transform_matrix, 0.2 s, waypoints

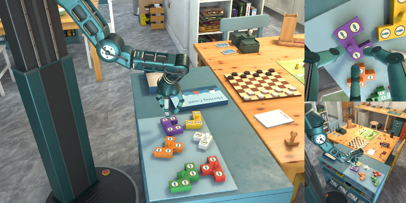R 379 235 97, 4 2 -100, 99 -11 4, 39, tips 0 -31 153, 22 13 153, -22 13 153. Base. Camera 972 -587 773, -55 65 -52, 78 62 -5
matrix: 0.106 0.993 0.043 0.379 0.994 -0.107 0.016 0.235 0.021 0.041 -0.999 0.097; gripper: 0.039; thumb: 0.000 -0.031 0.153; index: 0.022 0.013 0.153; middle: -0.022 0.013 0.153
base: 0.000 0.000 0.000

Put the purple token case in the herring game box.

matrix: 0.111 0.994 0.008 0.368 0.994 -0.111 -0.001 0.232 0.000 0.008 -1.000 0.079; gripper: 0.019; thumb: 0.000 -0.022 0.149; index: 0.007 0.004 0.146; middle: -0.007 0.004 0.146
